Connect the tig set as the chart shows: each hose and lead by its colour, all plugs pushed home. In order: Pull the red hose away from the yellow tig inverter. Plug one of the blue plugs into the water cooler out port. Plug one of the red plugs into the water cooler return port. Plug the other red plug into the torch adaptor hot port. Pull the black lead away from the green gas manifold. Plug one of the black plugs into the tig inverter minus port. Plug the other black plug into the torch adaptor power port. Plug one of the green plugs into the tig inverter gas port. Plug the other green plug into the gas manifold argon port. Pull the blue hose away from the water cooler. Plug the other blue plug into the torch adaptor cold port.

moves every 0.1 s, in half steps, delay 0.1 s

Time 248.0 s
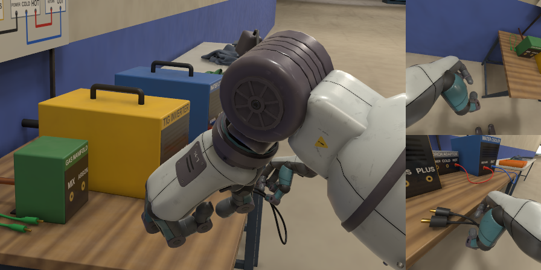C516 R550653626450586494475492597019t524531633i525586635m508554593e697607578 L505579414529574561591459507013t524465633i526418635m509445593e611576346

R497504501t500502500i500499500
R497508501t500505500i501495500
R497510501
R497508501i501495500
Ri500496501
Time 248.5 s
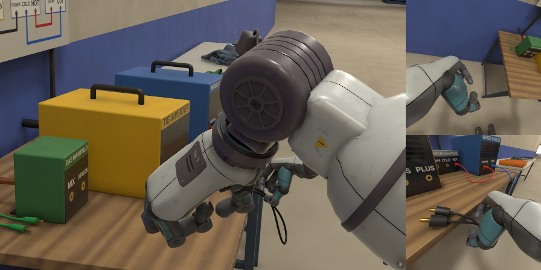C516 R549654627450586494475493597015t524533633i526583635m508554593e696607578 L505579415529574561591459507013t524465633i526418635m509445593e611576346

Rt499501500i500496501
Rt499502500i500495500
Rt500503500i501494500
Rt500503500i501495500
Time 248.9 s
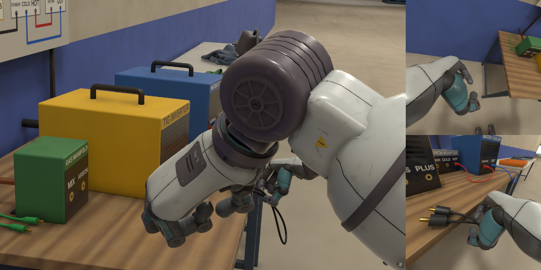C516 R549654627450586494475493597009t524536633i526577636m508554593e696608578 L505579414529574561591459507013t524465633i526418635m509445593e611576346

Rt500503500i500495500
Rt500504500i500495500
Rt500504500i500495500
Rt500504500i501495500
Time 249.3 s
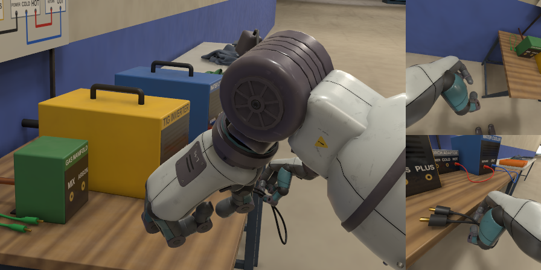C516 R549654627450586494475492597002t524540634i527570636m508554593e696608578 L505579414529574561591459507013t524465633i526418635m509445593e611576346

Rt500505500i501495499
Rt500505500i501494499
Rt500506499i501494498
Rt500506497i501493496m500500498
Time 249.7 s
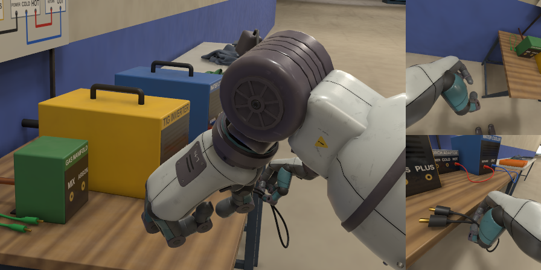C516 R549654627450586494475493597000t524544634i528567637m508554593e696608578 L505579414529574561591459507013t524465633i526418635m509445593e611576346

Rt501511494i502489493m500499496
Rt502516491i503485490
Rm500500496
Rm500500496
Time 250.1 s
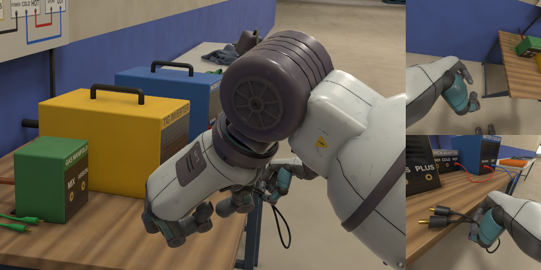C516 R549654627450586494475492597000t525545634i528566636m509554590e696607578 L505579414529574561591459507013t524465633i526418635m509445593e611576346

Rt501514493m500500496
Rm500500496
Rm500500496
Rm500500496
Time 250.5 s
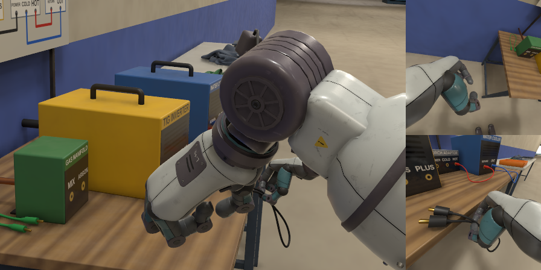C516 R549655627450586494475492597000t525545633i528566635m509554585e696608578 L505579414529574561591459507013t524465633i526418635m509445593e611576346

Rm500500496
Rm500501497
hold
Rm500502499
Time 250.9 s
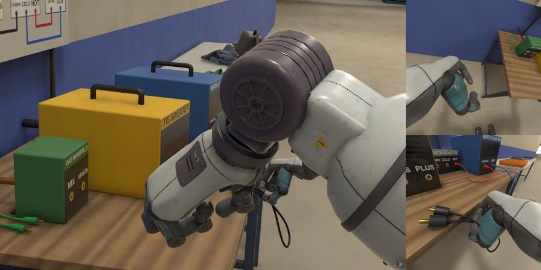C516 R549654627450586494475492597000t525545633i528566635m509554580e696608578 L505579414529574561591459507013t524465633i526418635m509445593e611576346

R500494500t502519490i504481488
R500482500499500497500t502520489i504480487
R499470502498500495500
R499466502498498493500
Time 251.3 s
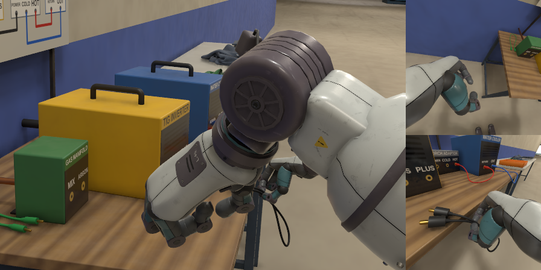C516 R549653627450587494475493597000t525546633i528565635m509556579e696607578 L505579414529574561591459507013t524465633i526418635m509445593e611576346

R499466502498498493500e497490535
R498468499498498495500e497490533
R496466501499498496500e495490534
R496468501499498496500e492492531
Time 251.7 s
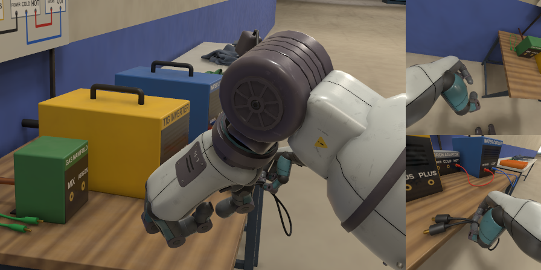C516 R549646627454589492474495596000t525546633i528565635m509556579e695606585 L505579415529574561591459507013t524465633i526418635m509445593e611576346

R491466501499498496500e485494531
R484468503498498495500e478498533
R478466503499496496500e472500533
R475470504499496496500
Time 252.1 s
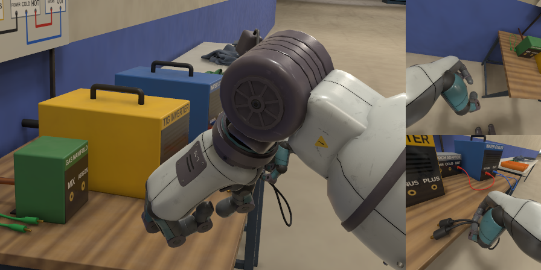C516 R547639627457590491472497596000t525546633i528565635m509556579e692605591 L505579414529574561591459507013t524465633i526418635m509445593e611576346

R473468504499498497500
R473466505499498497500
R475468504499496496500
R473466505499496496500
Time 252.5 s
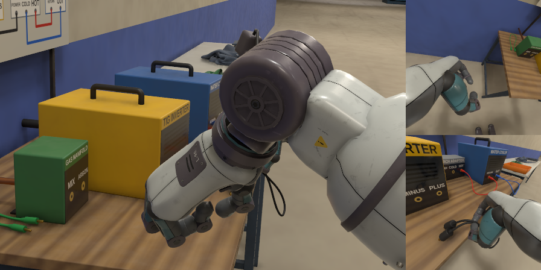C516 R542633628460591490470498595000t525546633i528565635m509556579e686605597 L505579415529574561591459507013t524465633i526418635m509445593e611576346

R473468504
R473468505499498497500e465496535
R473468504499496497500
R473466504499496497500
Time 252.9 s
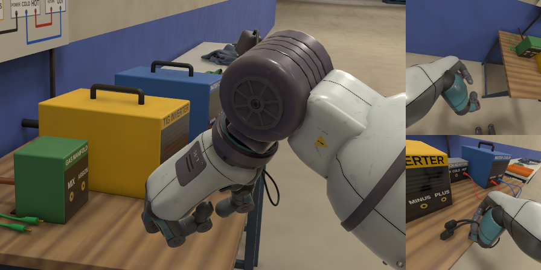C516 R537626629462592488468499595000t525546633i528565635m509556579e678605604 L505579415529574560591459507013t524465633i526418635m509445593e611576346

R478470503499498497500
R480474504499498497500
R486482504
hold
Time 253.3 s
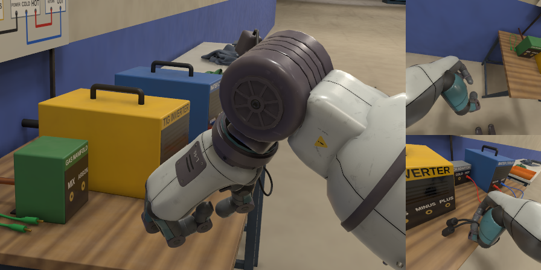C516 R532620630464593487466500594000t525546633i528565635m509556579e671604609 L505579415529574560591459507013t524465633i526418635m509445593e611576346

hold
hold
hold
hold
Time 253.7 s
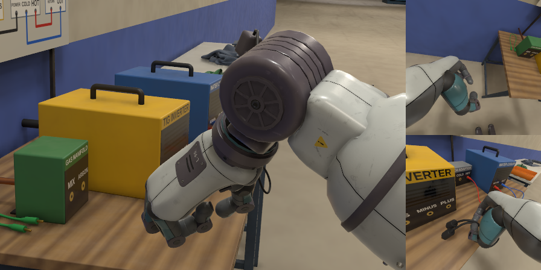C516 R531619630465593487466501594000t525546633i528565635m509556579e670604610 L505579415529574561591459507013t524465633i526418635m509445593e611576346

hold
hold
hold
hold
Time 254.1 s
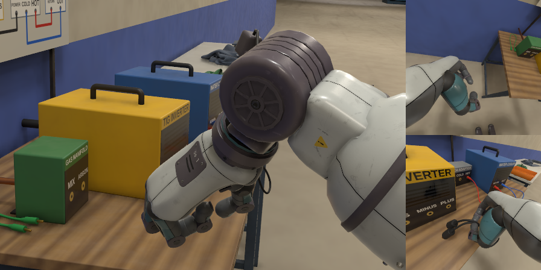C516 R531619630465593487466500594000t525546633i528565635m509556579e670604610 L505579415529574561591459507013t524465633i526418635m509445593e611576346

hold
hold
hold
hold
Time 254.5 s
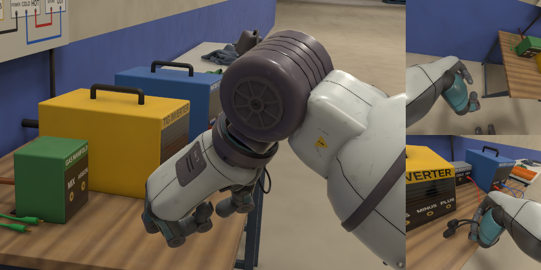C516 R531619630465593487466500594000t525546633i528565635m509556579e670604610 L505579415529574561591459507013t524465633i526418635m509445593e611576346

hold
hold
hold
hold
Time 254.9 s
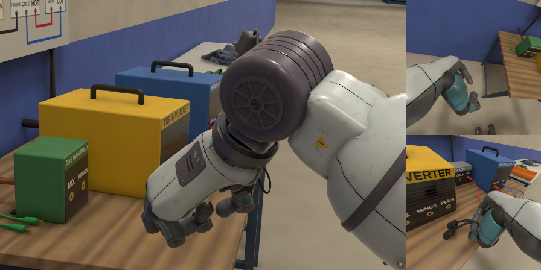C516 R531619630465593487466500594000t525546633i528565635m509556579e670604610 L505579414529574561591459507013t524465633i526418635m509445593e611576346

hold
hold
hold
hold
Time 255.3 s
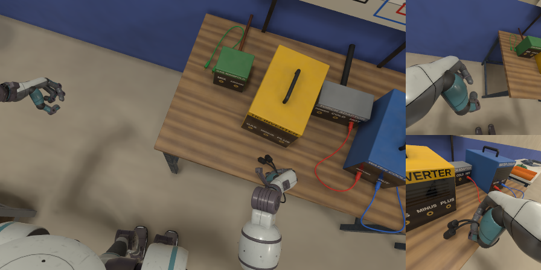C574 R588821298492593537598500521000t525546633i528565635m509556579e550806163 L378781353556574464495459409013t524465633i526418635m509445593e295778257

hold
hold
hold
hold
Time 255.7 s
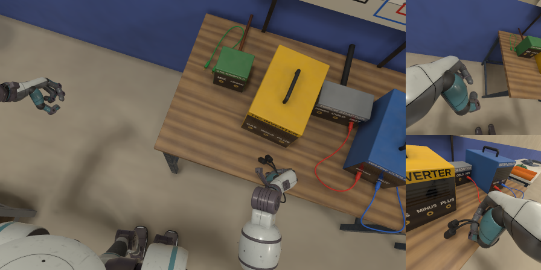C574 R588821298492593537598500521000t525546633i528565635m509556579e550806163 L378781353556574464495459409013t524465633i526418635m509445593e295778257

hold
hold
hold
hold
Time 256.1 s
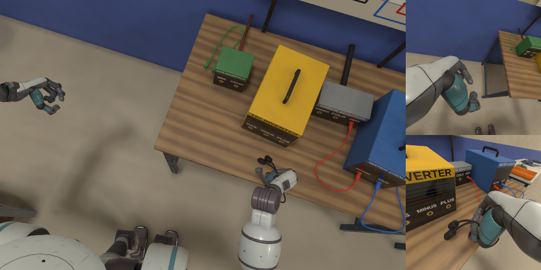C574 R588821298492593537598500521000t525546633i528565635m509556579e550806163 L378781353556574464495459409013t524465633i526418635m509445593e295778257

R515500495500504500500
R533502488498510500500
R549502481498514500500e504498499
R555502478498516500500e506496499
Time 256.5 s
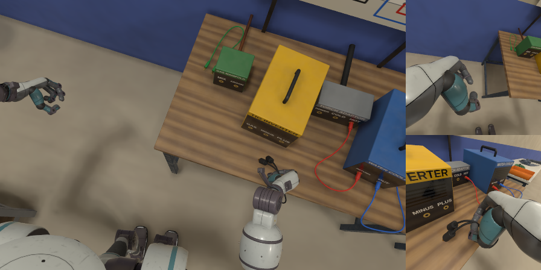C574 R591821297493593536598501518000t525546633i528565635m509556579e550806163 L378781353556574464495459409013t524465633i526418635m509445593e295778257

R558502477498516498500e504498501
R560502477498518498500e503500505
R560504477498518500500e505500505
R562500477500518500500e505500507
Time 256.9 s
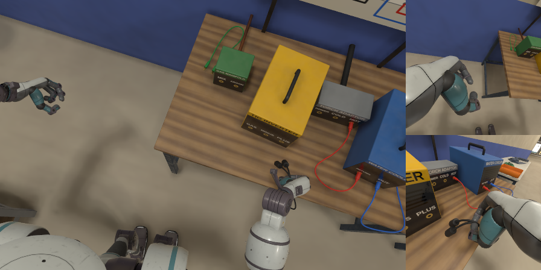C574 R603822292498593536600500506000t525546633i528565635m509556579e551806163 L378781353556574463495459409013t524465633i526418635m509445593e295778257

R560502477498518500500e505500507
R558504477498518498500e506500509
R555504480498516498500
R551510481498516500500
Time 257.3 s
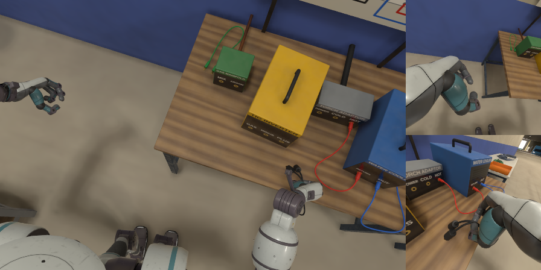C574 R616822288502594535600500493000t525546633i528565635m509556579e552805165 L378780353556574464495459409013t524465633i526418635m509445593e295778257

R541512490496514499500
R529524496494510501500
R518532503492506500500
R507536507492504500500e507500514
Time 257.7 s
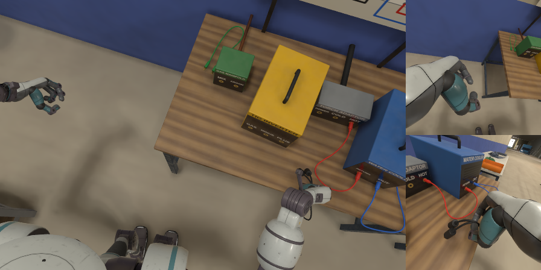C574 R625826285505595532599500484000t525546633i528565635m509556579e553806168 L378781353556574464495459409013t524465633i526418635m509445593e295778257

R502538511494502501500
R500534510494502501500
R500532512494500501500
R497530514496500499500
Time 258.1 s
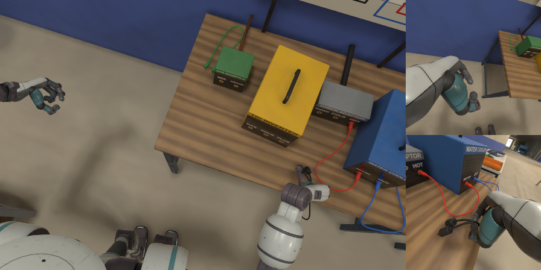C574 R626834286505596527598500482000t525546633i528565635m509556579e554807172 L378781353556574463495459409013t524465633i526418635m509445593e295778257

R499528514496500499500
R497528514496500501500
R499524516496500501500
R497520518e507500518
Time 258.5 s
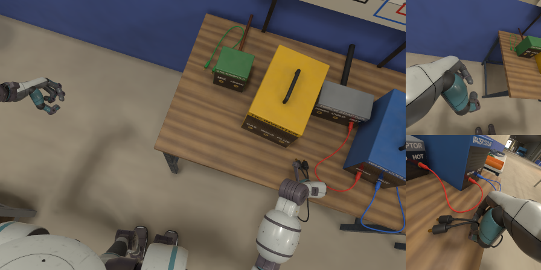C574 R626840289505597523598500482000t525546633i528565635m509556579e554808175 L378781353556574463495459409013t524465633i526418635m509445593e295778257

R498514520498500500500
R498510522498500500500
R495510524
R495508524
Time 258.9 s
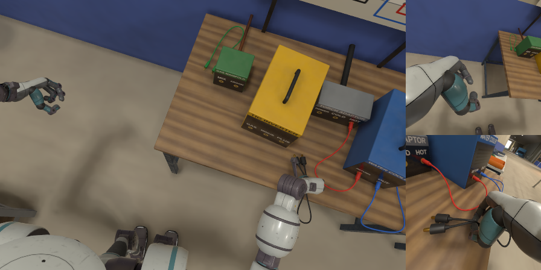C574 R625843293504598521598499482000t525546633i528565635m509556579e555808179 L378781353556574464495459409013t524465633i526418635m509445593e295778257

R496504522
R496504520498500500500
R498504512
hold
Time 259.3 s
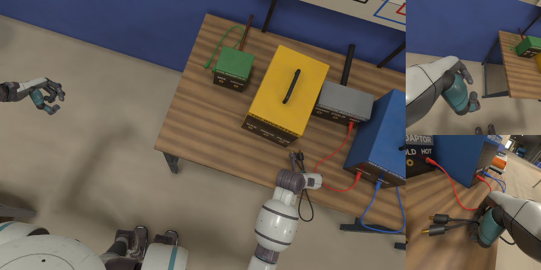C574 R625845297504598521598499482000t525546633i528565635m509556579e555809184 L378781353556574463495459409013t524465633i526418635m509445593e295778257

hold
hold
R500500500500492500500
R502500500500482502500
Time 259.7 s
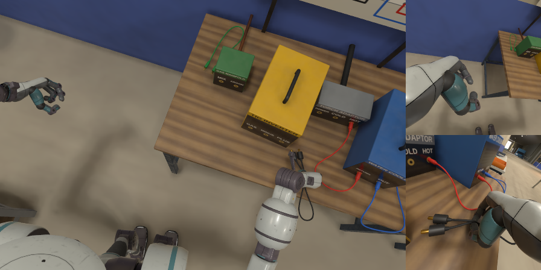C574 R624845298505598520598499482000t525546633i528565635m509556579e555809185 L378781353556574464495459409013t524465633i526418635m509445593e295778257

R502500498500474502500
R502500498498468500500e528472461
R502498498498464500500
R502498498498462500500
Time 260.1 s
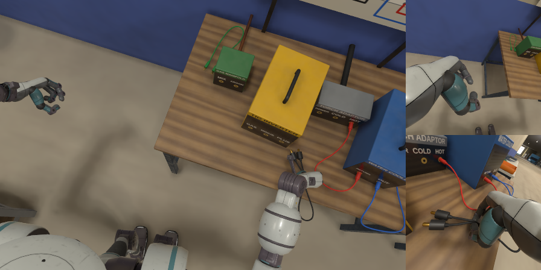C574 R624845298501598519600499499000t525546633i528565635m509556579e559805179 L378781353556574464495459409013t524465633i526418635m509445593e295778257

R504498499500462500500
R504500499500462502500
R502500498500464502500
R502500500498462500500e536454470
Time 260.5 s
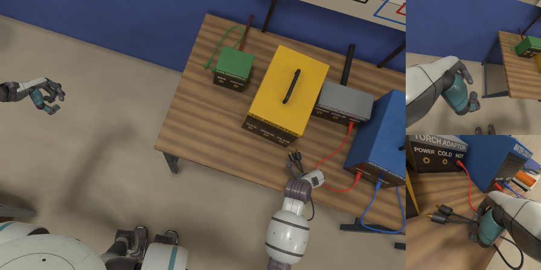C574 R625845298496598517597500526000t525546633i528565635m509556579e566798171 L378781353556574464495459409013t524465633i526418635m509445593e295778257

R502500500498462500500
R504498499500464500500
R504502499500466500500
R502500500500468500500
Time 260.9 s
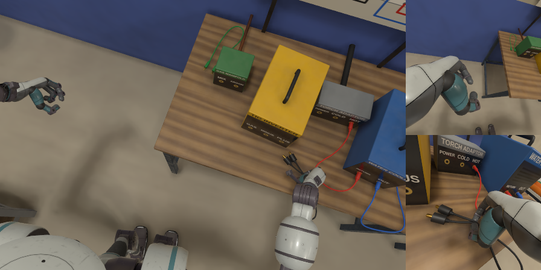C574 R625845298492599513586500551000t525546633i528565635m509556579e573789166 L378781353556574464495459409013t524465633i526418635m509445593e295778257

R502498500500474500500
R502500498500480500500
R502500498500484500500
R500500500500490500500
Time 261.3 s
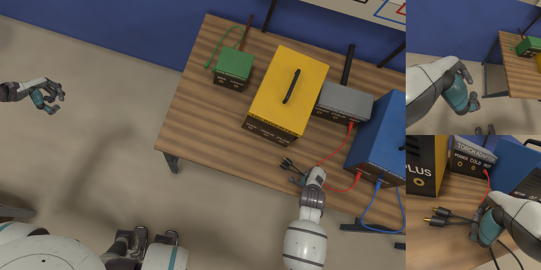C574 R625845298490599511575500566000t525546633i528565635m509556579e579781164 L378781353556574464495459409013t524465633i526418635m509445593e295778257

R500500500500494500500
hold
hold
hold
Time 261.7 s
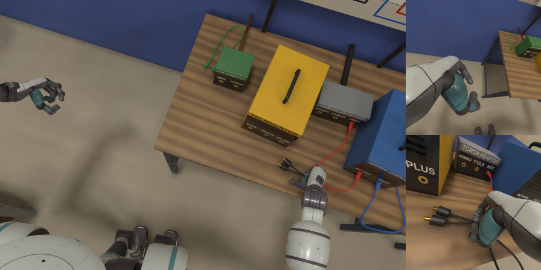C574 R625845298490599510571500570000t525546633i528565635m509556579e580779163 L378781353556574464495459409013t524465633i526418635m509445593e295778257

hold
Rt501513493i502488492m500499502
Rt500495501i499508500m500499507
Rt499483502i496526503m500497510
Rt498478504i495529503m500499511
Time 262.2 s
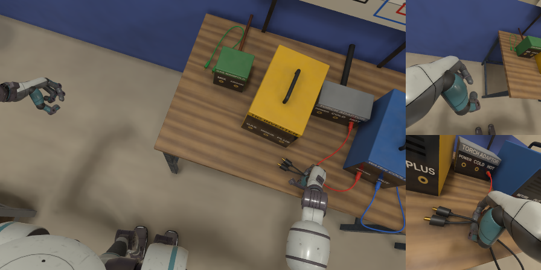C574 R625845298490599510571500570000t525544633i529570635m509555584e580779163 L378781353556574464495459409013t524465633i526418635m509445593e295778257

Rt499482503i496522502
Rt499490501i498508500
Ri499501500
hold
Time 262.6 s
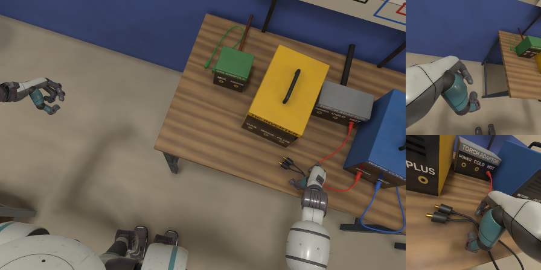C574 R625845298490599510571500570032t523522636i524596638m509554593e580779163 L378781353556574464495459409013t524465633i526418635m509445593e295778257

hold
hold
hold
hold
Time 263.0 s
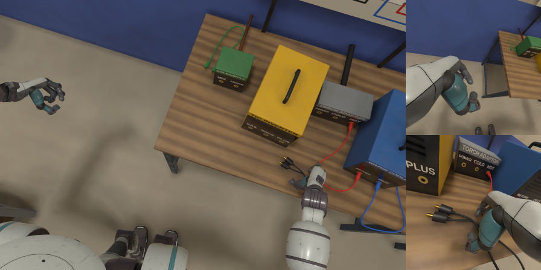C574 R625845298490599510571500570032t523522636i524595638m509554593e580779163 L378781353556574464495459409013t524465633i526418635m509445593e295778257

hold
hold
hold
hold
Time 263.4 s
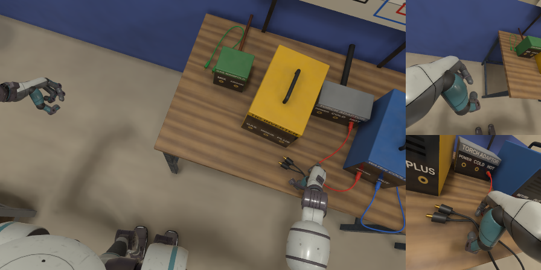C574 R625845298490599510571500570032t523522636i524595638m509554593e580779163 L378781353556574464495459409013t524465633i526418635m509445593e295778257

R500498500
R500494500
R500490500
R500488500
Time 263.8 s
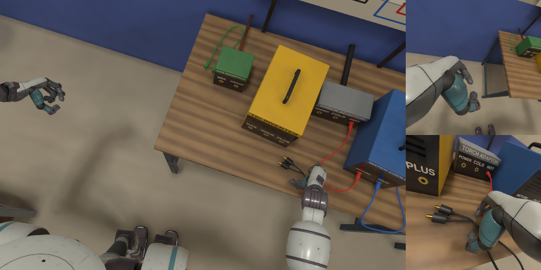C574 R625845298490599510571500570032t523522636i524595638m509554593e580779163 L378781353556574464495459409013t524465633i526418635m509445593e295778257

R500488500e507490497
R500490500
R500490500
R500488500
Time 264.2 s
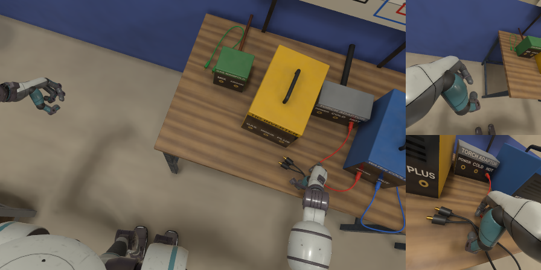C574 R625842298490599510571500570032t523522636i524595638m509554593e581777163 L378781353556574463495459409013t524465633i526418635m509445593e295778257

R500488500
R500490500
R500494500
hold
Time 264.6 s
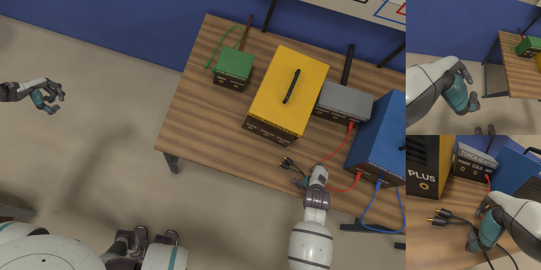C574 R625840298490599510571500570032t523522636i524595638m509554593e582776163 L378781353556574464495459409013t524465633i526418635m509445593e295778257

hold
R480492506502506502500t499498505i499502504
R460484515505512505500t498494511i498505510
R448480516507514505500t499494513i498508514
R448482516507514505500t499493511i499509511
